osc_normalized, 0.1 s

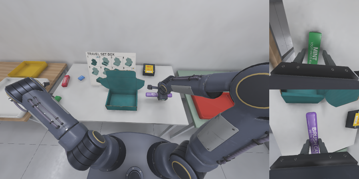R 436 -128 139, 34 2 -94, 94 6 34, 29. L 345 708 24, 0 0 -100, -9 -100 1, 60. Base. Camera 46 9 710, 59 6 -80, 10 -99 0

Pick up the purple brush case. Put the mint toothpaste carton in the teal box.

[0.000, 0.000, 0.000, 0.000, 0.000, 0.000, 0.66, 0.000, 0.000, -0.005, 0.000, 0.000, 0.000, -0.10, 0.000, 0.000, 0.000]
